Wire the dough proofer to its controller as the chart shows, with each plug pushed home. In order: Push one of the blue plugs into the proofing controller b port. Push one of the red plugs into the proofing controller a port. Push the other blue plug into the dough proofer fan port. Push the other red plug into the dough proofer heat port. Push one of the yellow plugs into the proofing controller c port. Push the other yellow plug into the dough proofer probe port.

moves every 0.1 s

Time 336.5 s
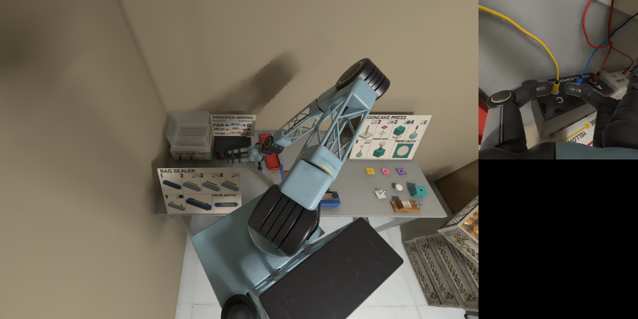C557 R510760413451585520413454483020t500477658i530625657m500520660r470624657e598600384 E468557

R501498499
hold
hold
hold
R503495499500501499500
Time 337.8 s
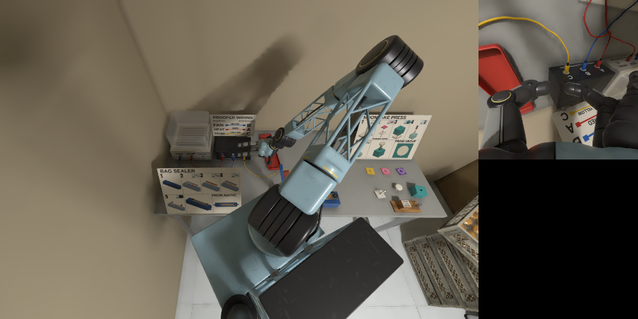C557 R527743412458588522409458495020t500477658i530625657m500520660r470624657e601578372 E468557

R538483501497507497500
R541484502497507496500
R541486503497507496500
R542487504497507497500
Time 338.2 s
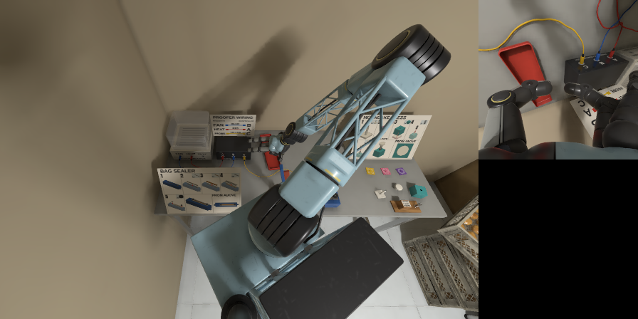C557 R544736413465591523408462506020t500477658i530625657m500520660r470624657e604568364 E468557

R542489503497508497500
R543491502497508497500
R542493500497507496500
R542496500497507496500
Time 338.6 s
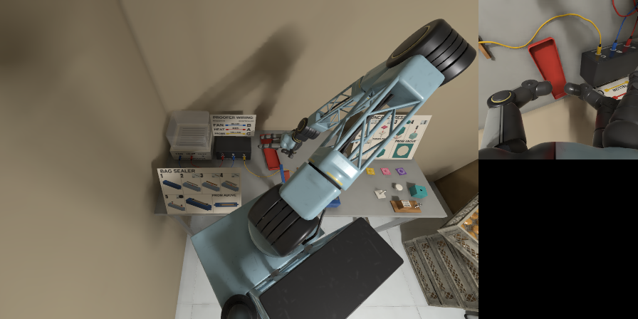C557 R561732413471593522407467517020t500477658i530625657m500520660r470624657e607563357 E468557

R543498500497507496500
R543500500497508496500
R543500499497508496500
R543501499497508496500e498495497
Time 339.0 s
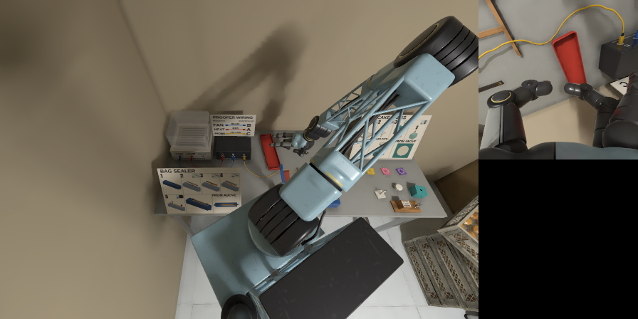C557 R578732413478595521408472528020t500477658i530625657m500520660r470624657e608561353 E468557

R543501498497507496500
R543502499497507496500
R543502498497508496500
R544502498497508496500
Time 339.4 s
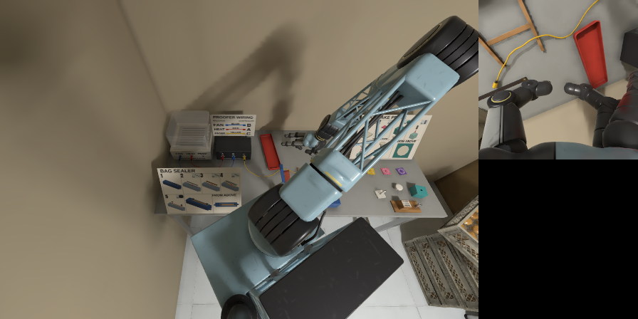C557 R595733413484597520411478539020t500477658i530625657m500520660r470624657e609560352 E468557

R544502499497508496500
R542503498497507496500
R542504498497507496500
R541505497497506497500
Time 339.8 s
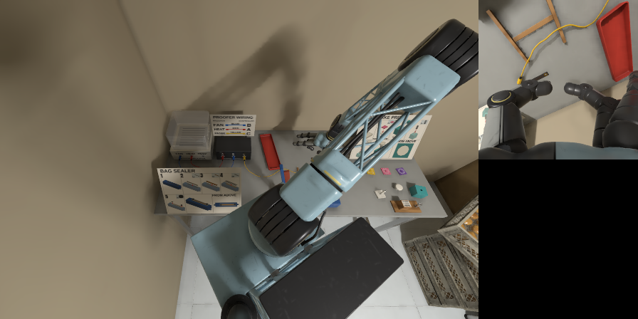C557 R613734412491598517414483548020t500477658i530625657m500520660r470624657e610562351 E468557

R541506497497506497500
R541508497498506496500
R542510498498507496500
R542512496498507496500
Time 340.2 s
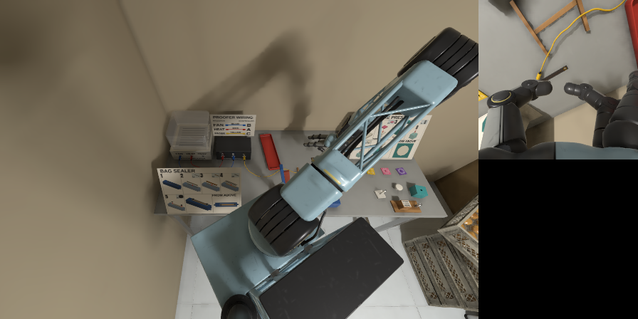C557 R630737411496599514418488556020t500477658i530625657m500520660r470624657e613566352 E468557

R542512495497506497500
R536511495498505497500
R529510496498505497500
R520508497
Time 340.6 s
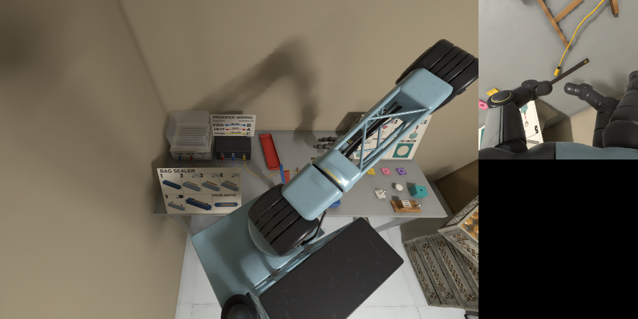C557 R645742409500599511422493563020t500477658i530625657m500520660r470624657e616572353 E468557

R513506498499502498500
R508502499
R502500500500501499500
hold
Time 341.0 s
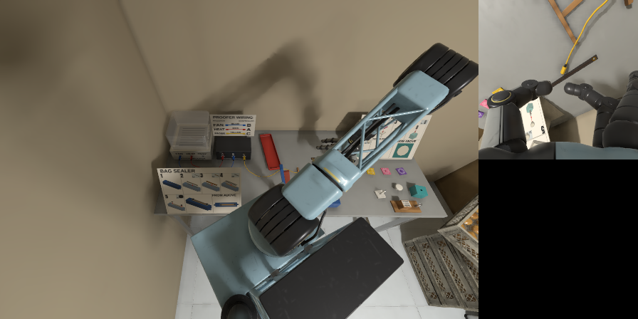C557 R649743409502599510424495564020t500477658i530625657m500520660r470624657e616573354 E468557

hold
hold
R500504501500501500500
R499507502500502500500
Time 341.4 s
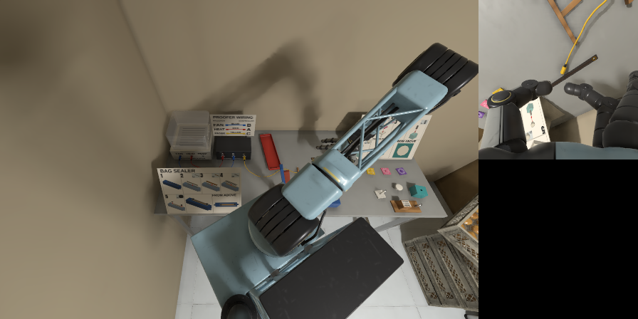C557 R649744409502599510424495565020t500477658i530625657m500520660r470624657e616574354 E468557

R499513504500504500500
R499516506500505500500
R499520507499507500500
R499521508499508500500
